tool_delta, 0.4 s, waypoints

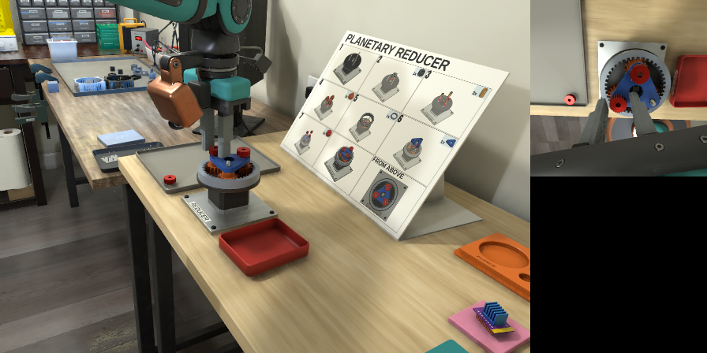R -67 282 692, 0 100 0, 72 0 -69, 30. Camera 394, 2 43 90, 100 -5 0

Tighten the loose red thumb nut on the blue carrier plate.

R500500500500500499470
